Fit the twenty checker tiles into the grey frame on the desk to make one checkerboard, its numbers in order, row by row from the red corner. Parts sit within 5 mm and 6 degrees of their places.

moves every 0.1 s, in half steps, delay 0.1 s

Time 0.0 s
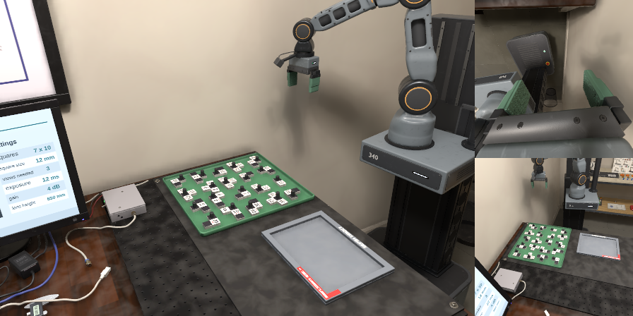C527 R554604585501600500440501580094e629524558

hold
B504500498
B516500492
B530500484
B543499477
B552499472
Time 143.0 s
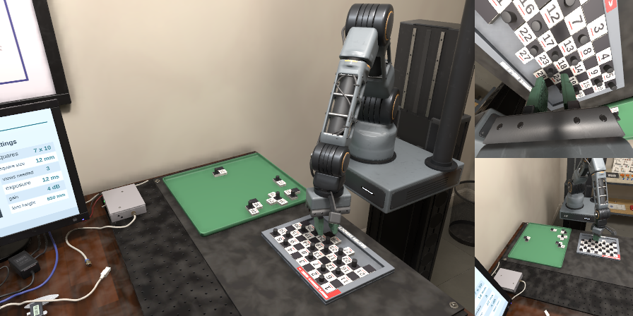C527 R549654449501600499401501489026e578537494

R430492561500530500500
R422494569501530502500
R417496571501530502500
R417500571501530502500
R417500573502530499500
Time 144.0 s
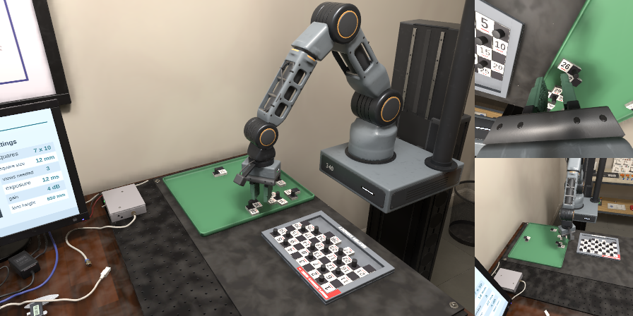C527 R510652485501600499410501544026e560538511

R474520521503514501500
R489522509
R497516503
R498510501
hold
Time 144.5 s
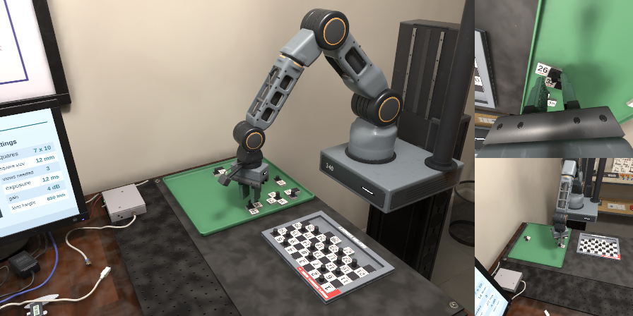C527 R504657491500600500416500554026e555542512

hold
hold
R500514500
R500526500500500500474
R498526501
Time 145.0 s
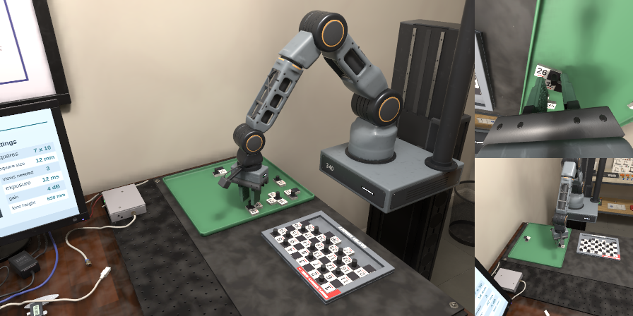C527 R504660491500600500416500554026e554543511

R500518500
R500510500
hold
hold
hold
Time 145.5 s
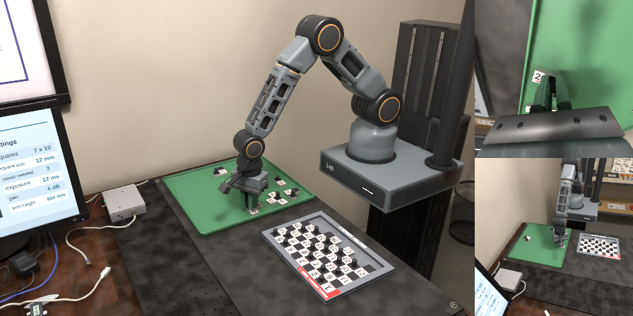C527 R504663491500600500416500554011e552545510

R500486500
R500472500
R500458500
R504452498
R513458490
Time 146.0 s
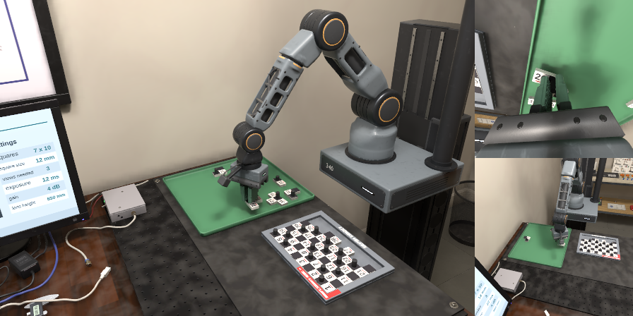C527 R504656491500600500416500554011e555542512

R526466479
R542476461
R560484445500498500500
R576490432
R586494424497498499500
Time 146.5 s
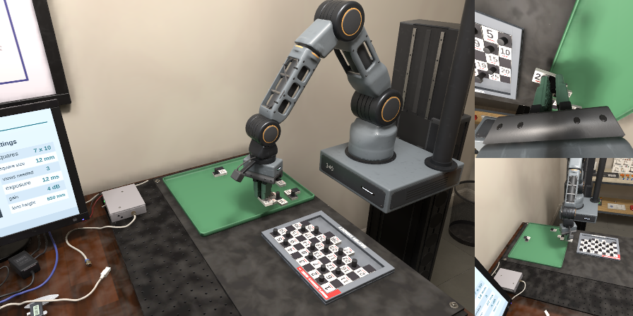C527 R515649480500600501416499554011e564536510

R589498422497498499500
R589500422499498498500
R588500421499498498500
R588500421499498498500
R590500420499498498500
